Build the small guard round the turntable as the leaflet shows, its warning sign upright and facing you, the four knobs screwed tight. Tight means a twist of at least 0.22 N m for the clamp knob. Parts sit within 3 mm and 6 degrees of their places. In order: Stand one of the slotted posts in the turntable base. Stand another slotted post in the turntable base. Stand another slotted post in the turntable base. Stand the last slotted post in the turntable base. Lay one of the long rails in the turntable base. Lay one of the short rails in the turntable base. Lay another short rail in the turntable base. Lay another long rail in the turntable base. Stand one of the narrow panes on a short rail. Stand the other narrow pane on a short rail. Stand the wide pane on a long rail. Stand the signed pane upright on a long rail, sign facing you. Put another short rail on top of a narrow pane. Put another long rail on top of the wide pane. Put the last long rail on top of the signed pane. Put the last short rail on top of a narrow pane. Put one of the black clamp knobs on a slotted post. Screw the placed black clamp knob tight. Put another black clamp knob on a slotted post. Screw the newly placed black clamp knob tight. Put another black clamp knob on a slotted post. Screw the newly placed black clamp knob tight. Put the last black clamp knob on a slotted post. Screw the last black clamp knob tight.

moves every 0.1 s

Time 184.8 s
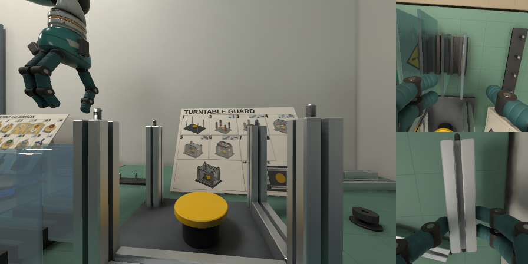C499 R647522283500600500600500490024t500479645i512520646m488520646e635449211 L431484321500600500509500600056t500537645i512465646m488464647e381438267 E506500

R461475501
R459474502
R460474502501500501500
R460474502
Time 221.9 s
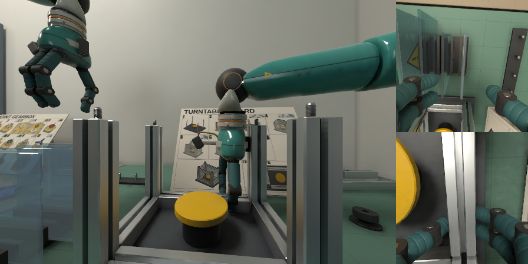C499 R517534319497600502509498600023t500480645i512520646m488520646e588471290 L431483321500600500509500600056t500537645i512465646m488464647e381438267 E506500

R500500500
hold
R500500500
hold
hold
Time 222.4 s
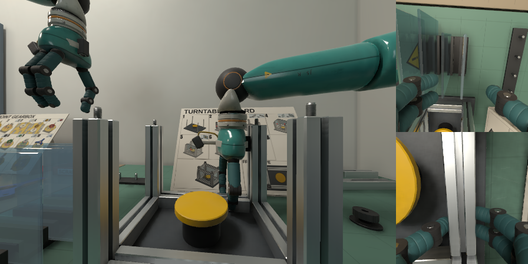C499 R517534319497600501509499600025t500479645i512521646m488520647e588471290 L431483321500600500509500600056t500537645i512465646m488464647e381438267 E506500

hold
Rt500523490i500479490m500480492
Rt500508497i500492497m500493498
Rt500499500i500501500m500501500
Rt500498500i500502500m500502500
Rt500497500i500503500m500503500
Rt500497500i500504500m500504500
Rt500492500i500508500m500508500
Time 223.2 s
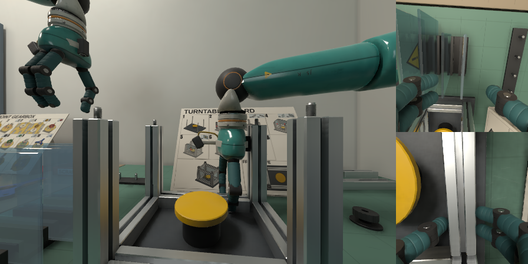C499 R517534319497600501509499600033t500475645i512525646m488524647e588471289 L431484321500600500509500600056t500537645i512465646m488464647e381438267 E506500

Rt500494500i500506500
hold
hold
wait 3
R500496500
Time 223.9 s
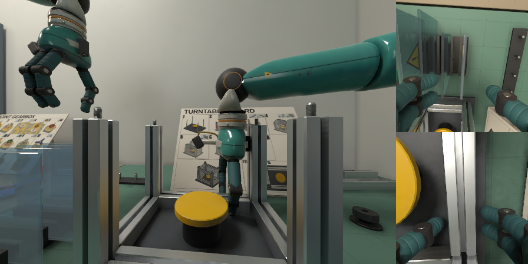C499 R517534319497600501509499600043t500470645i512530646m488530647e588471289 L431484321500600500509500600056t500537645i512465646m488464647e381438267 E506500

R500490500
R500484500
R499479500
R499473501
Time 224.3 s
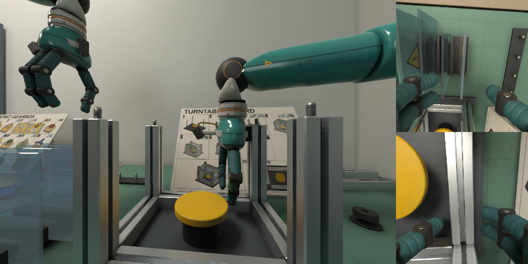C499 R517528319497600502509499600043t500470645i512530646m488530647e588468289 L431484321500600500509500600056t500537645i512465646m488464647e381438267 E506500

R499467501
R499461500499500499500
R499457499
R499456499499500499500
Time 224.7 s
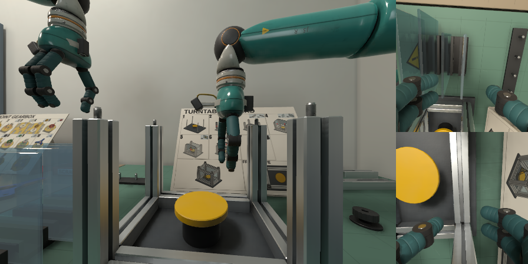C499 R517511319498600501509499600043t500470645i512530646m488530647e586460289 L431484321500600500509500600056t500537645i512465646m488464647e381438267 E506500

R499456499499501498500
R499456500
R499457501499501499500
R501463500499503499500e493474494
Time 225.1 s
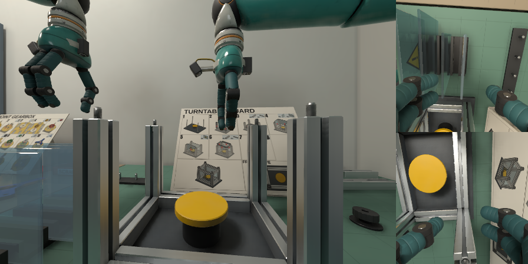C499 R517492319500600500510500599043t500470645i512530646m488530647e583450288 L431484321500600500509500600056t500537645i512465646m488464647e381438267 E506500

R504470499500506499500e497470491
R508482498500512499500e504479491
R511495497500516500500
R513498497500518500500
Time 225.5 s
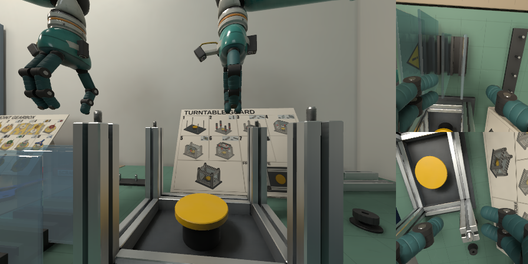C500 R515489321500600500526500596043t500470645i512530646m488530647e579447287 L426489323500600500509500600056t500537645i512465646m488464647e376443269 E506500

R514499496500519500500
R513498496500519500500
R512499495500519500500
R513500495500519500500
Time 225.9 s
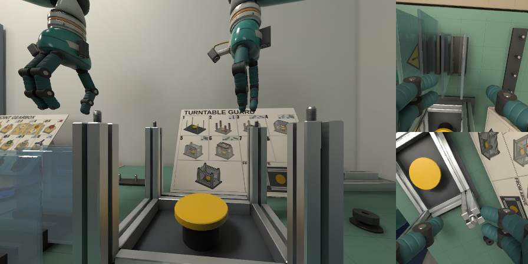C500 R525483318500600499552500585043t500470645i512530646m488530647e589441283 L431484322500600500509500600056t500537645i512465646m488464647e381438268 E506500

R514499497500519499500
R514499497500518499500
R513500496500518500500
R513500495500519500500e512495490
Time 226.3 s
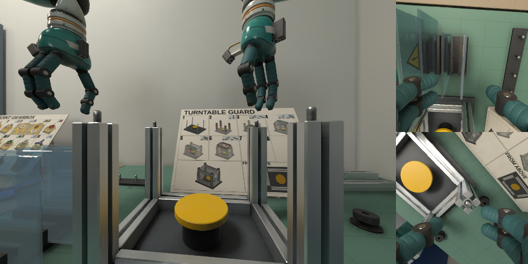C500 R531483316500600500574500567043t500470645i512530646m488530647e595440280 L431484322500600500509500600056t500537645i512465646m488464647e381438268 E506500

R514499495500519500500
R513498496500519500500
R512496496500518500500
R513500495500518500500
